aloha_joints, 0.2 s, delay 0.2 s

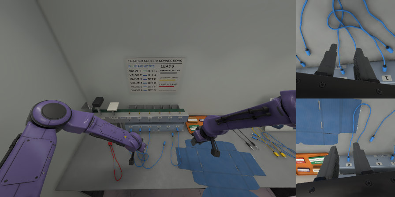R joints 158 12 -3 129 -16 -23 7, 427 -275 243, 17 3 -99, -18 98 0, 30. L joints 109 16 41 112 -103 -44 94, 459 50 111, 31 -14 -94, 41 91 0, 35. Torso joints 839. Base. Head 0 38. Camera 137 0 787, 79 0 -62, 0 -100 0
[1.908, 0.287, 0.718, 1.950, -1.806, -0.760, 1.648, 0.37, 2.757, 0.214, -0.046, 2.253, -0.277, -0.399, 0.123, 0.32, 0.839, 0.000, 0.000, 0.000, 0.000, 0.665]

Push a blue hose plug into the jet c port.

[1.904, 0.254, 0.712, 1.921, -1.752, -0.854, 1.929, 0.37, 2.757, 0.213, -0.045, 2.254, -0.276, -0.399, 0.124, 0.32, 0.839, 0.000, 0.000, 0.000, -0.001, 0.664]
